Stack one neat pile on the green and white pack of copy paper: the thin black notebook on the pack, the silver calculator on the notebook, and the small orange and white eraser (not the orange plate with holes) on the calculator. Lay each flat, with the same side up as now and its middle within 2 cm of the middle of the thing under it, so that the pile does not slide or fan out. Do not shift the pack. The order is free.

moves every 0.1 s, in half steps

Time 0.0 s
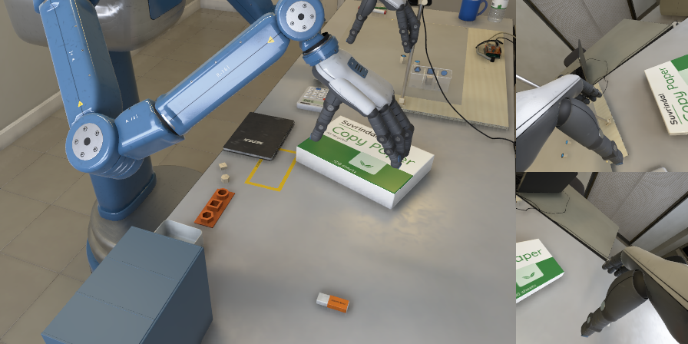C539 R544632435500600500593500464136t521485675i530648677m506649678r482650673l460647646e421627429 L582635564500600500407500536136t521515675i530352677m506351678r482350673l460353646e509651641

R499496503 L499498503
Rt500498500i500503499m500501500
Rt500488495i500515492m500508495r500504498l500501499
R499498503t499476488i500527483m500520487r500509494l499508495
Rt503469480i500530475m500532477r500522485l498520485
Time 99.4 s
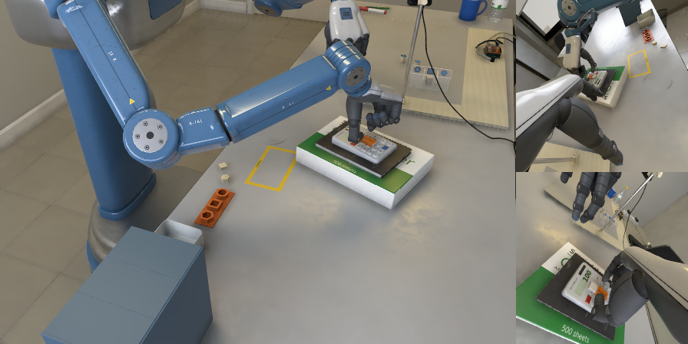C539 R566670498509599494569498573018t524539655i525595656m509562606r486557594l470555584e441636446 L553657566500600500488500599136t521516675i534351677m509351678r486443593l469444584e507640685

R491438484501504504500t500495500i499504500
R483436468502506506500t500498500i500501500
R475442449504508505500t500496500i500503500
R470454440504512507500t500499500i500501500
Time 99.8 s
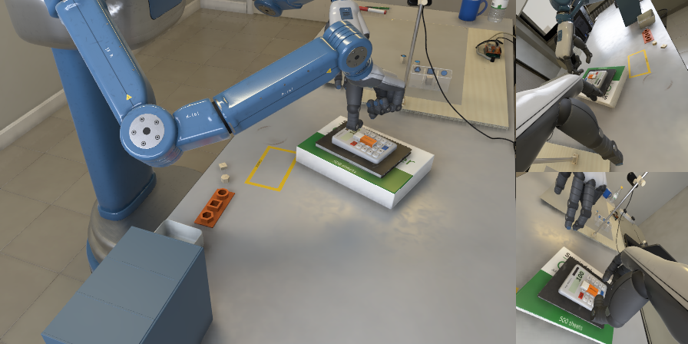C539 R563658492507600494572499570023t524536655i524597656m509562606r486557594l470555584e440631442 L553657566500600500488500599136t521516675i534351677m509351678r486443593l469444584e507640685

R467462435504514507500t499496500i499504500
R465468436504514505500t500499500i499500500
R462474432503514503500t499497502i499503502
R460476433503516503500t500499500i500501500
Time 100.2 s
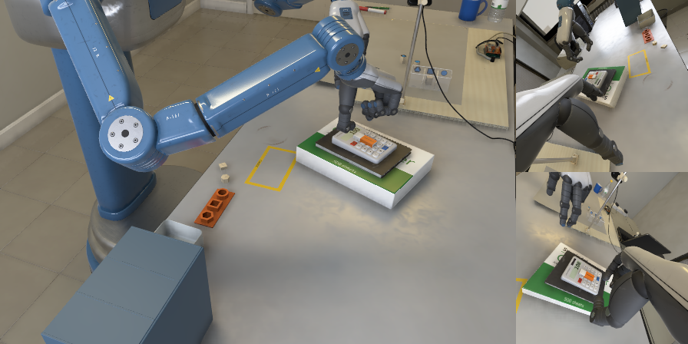C539 R556651479503600497578499562027t523533655i523600657m509562606r486557594l470555584e433628435 L553657566500600500488500599136t521516675i534351677m509351678r486443593l469444584e507640685

R457482432503516503500t499497504i499504504
R455486432503516503500
R457488432503516503500t495495509i498504508
R459490431501516504500t498497506i500500502
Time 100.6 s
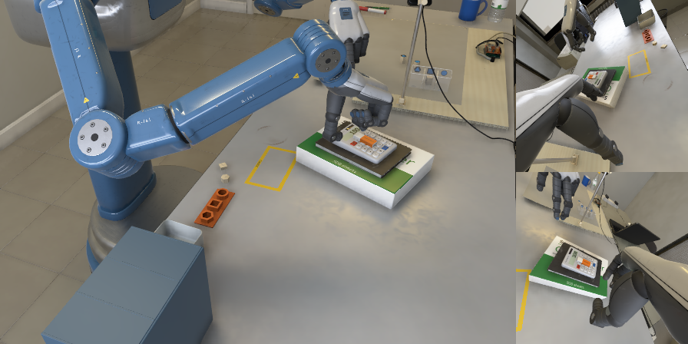C539 R547648465502600499585499553033t522529661i522605662m509562606r486557594l470555584e422626428 L553657566500600500488500599136t521516675i534351677m509351678r486443593l469444584e507640685

R461492437501516504500t497497506i500503506
R465496444501514502500t501499502i500501501
R469498455501512502500t500497505i500504507
R476496464501510502500t502499503i500500501
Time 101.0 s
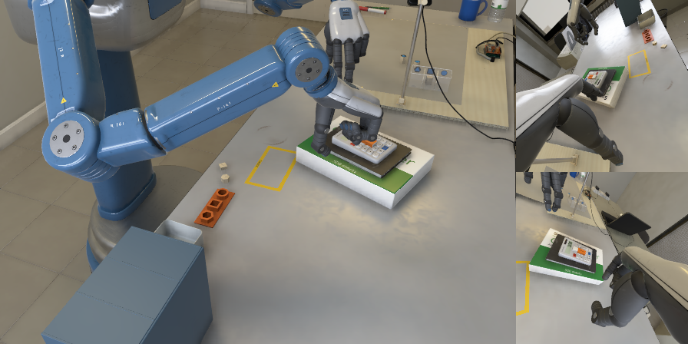C539 R540647453501600500590499543038t520525667i522608668m509562606r486557594l470555584e412624423 L553657566500600500488500599136t521516675i534351677m509351678r486443593l469444584e507640685

R482496476501508502500t501498504i500503507
R488498483t501497506i500502507
R493498492498502501500t497492506i500506507
Rt497490504i500510504
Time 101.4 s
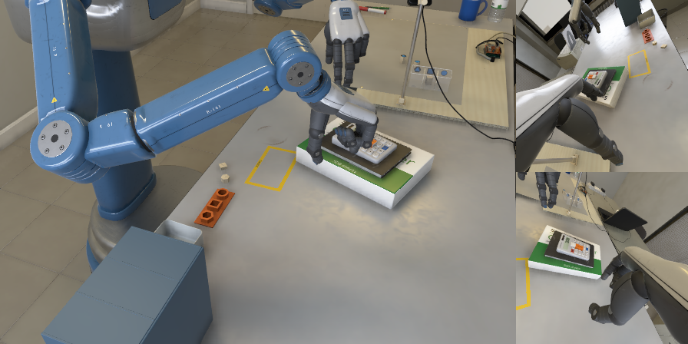C539 R537647448500600500592500540046t521520675i522612677m509562606r486557594l470555584e409623422 L553657566500600500488500599136t521516675i534351677m509351678r486443593l469444584e507640685

Rt501488502i500513502
Rt502488500i500513500
Rt503488500i500511499
Rt501489500i500510500
